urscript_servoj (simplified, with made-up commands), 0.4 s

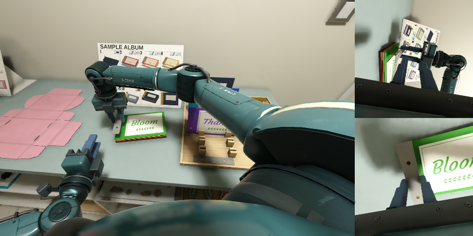R joints 80 14 -82 57 -102 89 -109, 588 -97 63, 1 0 -100, -47 -88 0, 27. L joints 72 33 -113 122 147 68 -166, 472 5 114, 88 -46 -9, 6 -10 99, 26. Torso joints 353. Base. Head -36 44. Camera 96 -48 485, 58 -42 -69, -59 -81 0
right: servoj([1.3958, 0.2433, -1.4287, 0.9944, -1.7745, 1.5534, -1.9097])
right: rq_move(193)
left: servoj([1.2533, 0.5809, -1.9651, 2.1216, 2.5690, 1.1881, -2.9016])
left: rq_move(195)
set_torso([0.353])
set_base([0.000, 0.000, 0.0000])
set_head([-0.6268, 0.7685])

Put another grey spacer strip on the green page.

right: servoj([1.3902, 0.2475, -1.4307, 0.9986, -1.7767, 1.5479, -1.9092])
right: rq_move(216)
set_base([0.000, 0.000, -0.0003])
